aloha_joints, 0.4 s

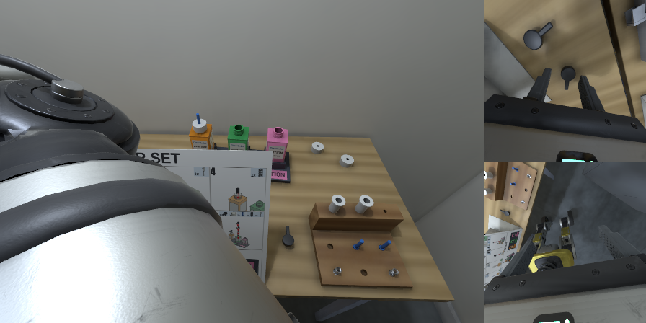R joints 123 51 -81 126 -52 104 -98, 276 -170 404, 0 0 -100, 0 -100 0, 110. L joints 56 136 -136 106 -64 19 -52, -93 537 44, 0 0 -100, -14 99 0, 48. Torso joints 485. Base. Head 52 49. Camera 89 61 536, 41 52 -75, 78 -62 0
[0.973, 2.376, -2.374, 1.857, -1.115, 0.331, -0.911, 0.44, 2.141, 0.887, -1.416, 2.197, -0.914, 1.816, -1.717, 1.00, 0.485, 0.000, 0.000, 0.000, 0.900, 0.850]

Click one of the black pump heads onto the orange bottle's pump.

[0.995, 2.364, -2.386, 1.835, -1.115, 0.336, -0.924, 0.44, 2.141, 0.887, -1.416, 2.197, -0.914, 1.816, -1.717, 1.00, 0.485, 0.000, 0.000, 0.000, 0.898, 0.849]
